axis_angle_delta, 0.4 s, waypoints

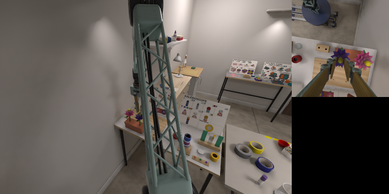R 506 -572 243, 0 0 -100, 100 2 0, 31. Base. Camera 26 132 884, 44 -74 -51, -86 -51 0

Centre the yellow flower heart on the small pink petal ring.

position: 2.5 -2.8 7.2
base: 0.0 0.0 0.0
